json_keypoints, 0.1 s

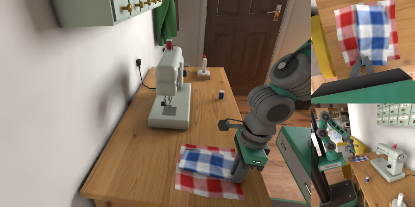R 339 54 19, 11 0 -99, 3 -100 0, 16. Camera 487 441 511, 19 -83 -52, -98 -19 -6
{"arm": {"points": [326.4, 54.1, 138.3, 338.6, 72.2, 19.0, 339.8, 36.3, 19.0]}}

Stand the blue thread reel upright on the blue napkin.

{"arm": {"points": [327.1, 53.3, 166.2, 339.3, 71.5, 46.9, 340.5, 35.7, 46.9]}}
